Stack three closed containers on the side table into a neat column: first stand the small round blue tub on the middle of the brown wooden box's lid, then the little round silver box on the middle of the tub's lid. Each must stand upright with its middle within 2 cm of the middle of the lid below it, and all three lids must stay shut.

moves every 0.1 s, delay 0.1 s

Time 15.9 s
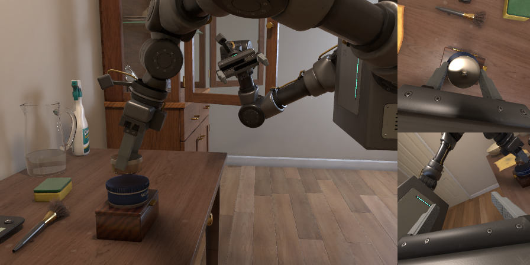C511 R532507504509519402408539499110e552546590 L463549427465594504510500599062e518471374

hold
L501506500
L501513500
L500515500
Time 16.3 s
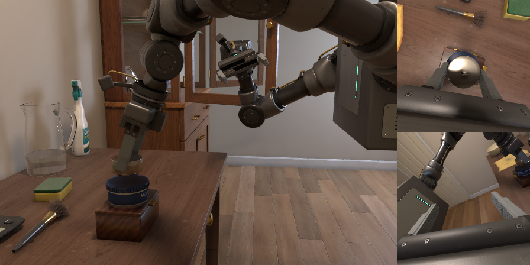C511 R532507504509519402408539499110e552546590 L464552428465594504510500599062e517472374

L499511500
L500506500
hold
hold
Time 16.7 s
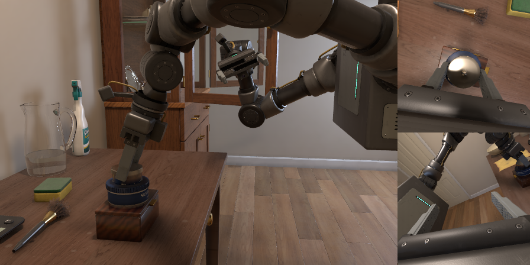C511 R532507504509519402408539499110e552546590 L464555428465594504510500599062e517474374

hold
L500500500500500500533
hold
hold
hold
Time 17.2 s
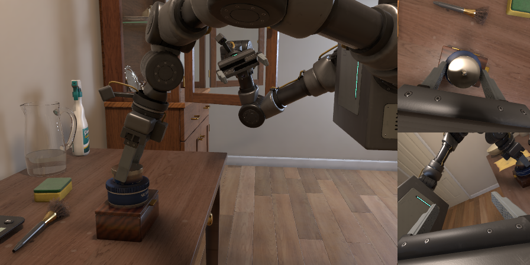C511 R532507504509519402408539499110e552546590 L464555428465594504510500599077e517474374

hold
hold
hold
L502490500
L504476500e507483499
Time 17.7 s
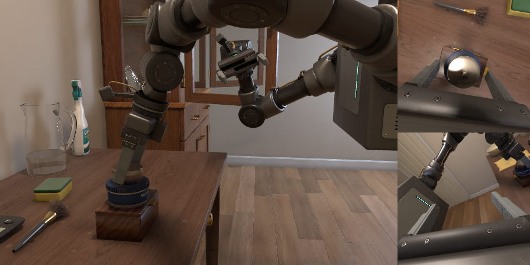C511 R532507504509519402408539499110e552546590 L464555428465594504510500599095e517473374

L507462499e511475497
L510454499e515465500
L511453499e517463500
L511455499e518464501
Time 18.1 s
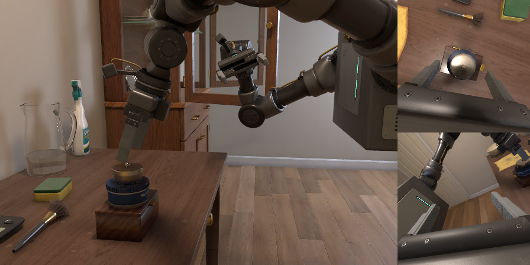C511 R532507504509519402408539499110e552546590 L467540427465594504511500599095e522461374

L510461499e518468502
L509467499e516474502
L506479499e510484501
hold
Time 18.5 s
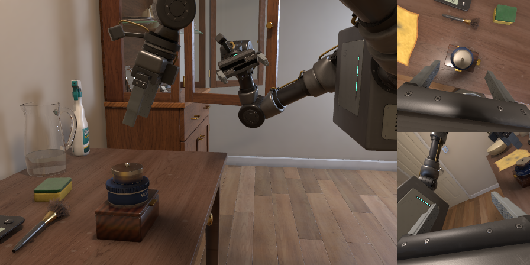C511 R532507504509519402408539499110e552546590 L470525427465594504510500599095e528451374

L500498500
hold
hold
hold
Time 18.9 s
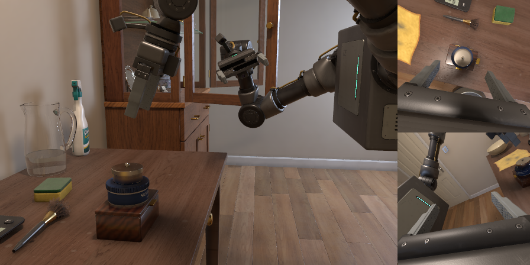C511 R532507504509519402408539499110e552546590 L471524427465594504510500599095e528450374

hold
hold
hold
hold
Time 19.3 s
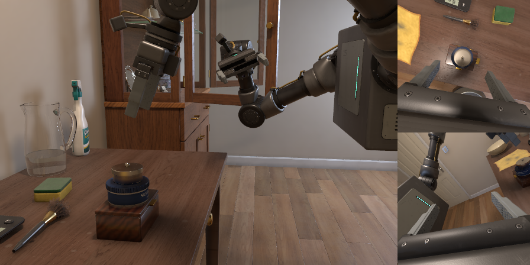C511 R532507504509519402408539499110e552546590 L471523427465594504510500599095e528450374

hold
hold
hold
hold
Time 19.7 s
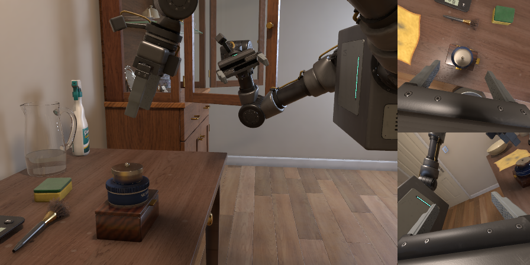C511 R532507504509519402408539499110e552546590 L471523427465594504510500599095e528450374

done
